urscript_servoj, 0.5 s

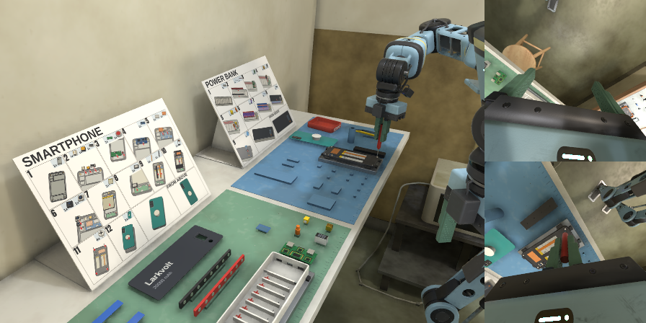R joints 117 81 -112 142 -102 80 -167, 295 -325 919, -1 0 -100, -75 66 0, 11. L joints 124 93 -90 138 -80 99 -119, 290 389 1041, 0 0 -100, -25 97 0, 110. Torso joints 455. Base. Camera 530 855 1418, 16 -87 -46, -98 -17 0
servoj([2.0389, 1.4123, -1.9537, 2.4753, -1.7754, 1.3901, -2.9121]) # right
rq_move(229) # right
servoj([2.1618, 1.6244, -1.5715, 2.4134, -1.4049, 1.7352, -2.0816]) # left
rq_move(0) # left
set_torso([0.455])
set_base([0.000, 0.000, 0.0000])

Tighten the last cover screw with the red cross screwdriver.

servoj([2.0239, 1.4114, -1.9491, 2.4727, -1.7846, 1.3843, -2.8090]) # right
rq_move(246) # right
